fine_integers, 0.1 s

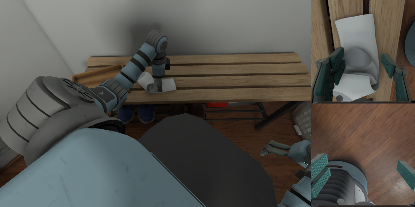R 454 -212 490, 0 0 -100, 0 -100 0, 120. L 423 353 493, 5 -4 -100, -71 -71 0, 72. Camera 82 48 1079, 36 35 -86, 69 -72 -1
45439,-21167,48971,31399,-1,-47,11995,42262,35317,49273,28824,-11964,924,7177

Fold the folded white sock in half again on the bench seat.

45436,-21174,48978,31407,0,-19,11999,42612,35031,51764,28829,-11588,1273,7176
